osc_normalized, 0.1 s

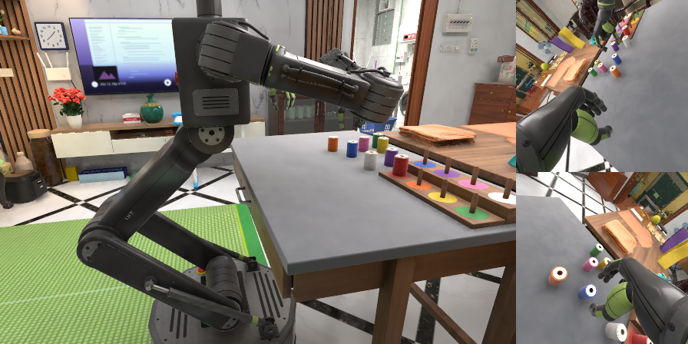R 462 52 853, 1 1 -100, 95 31 1, 52, tips 15 13 124, 24 81 125, 6 80 125, -10 40 66, -21 39 60. L 305 357 882, 7 -6 -100, -76 65 -9, 30, tips 15 -25 124, 21 -69 126, 4 -69 125, -12 -69 122, -28 -72 109. Base. Camera -14 -855 1041, 16 93 -33, 98 -18 -2

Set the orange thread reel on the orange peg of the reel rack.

[-0.016, 0.133, -0.021, -0.003, 0.008, 0.052, -0.10, 0.000, 0.000, 0.000, 0.000, 0.000, 0.000, 0.000, 0.000, 0.000, 0.000, 0.000, 0.000, 0.000, 0.000, 0.000, 0.000, 0.000, 0.000, 0.000, 0.000, 0.000, 0.38, 0.000, 0.000, 0.000, 0.000, 0.000, 0.000, 0.000, 0.000, 0.000, 0.000, 0.000, 0.000, 0.000, 0.000, 0.000, 0.000, 0.000, 0.000]
